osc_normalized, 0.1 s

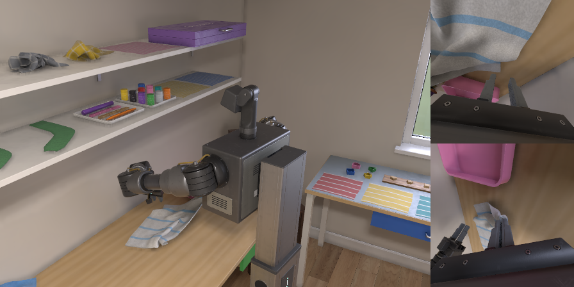R 428 -246 131, 45 27 -85, -73 -43 -53, 2. L 623 -51 88, 20 -49 -85, 93 38 0, 28. Base. Camera -711 1185 1152, 57 -73 -38, -79 -62 2

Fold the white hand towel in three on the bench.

[0.003, 0.042, 0.003, 0.000, -0.001, 0.023, 0.99, 0.003, 0.013, -0.003, 0.000, 0.000, 0.000, 0.48, 0.016, 0.000, -0.023]
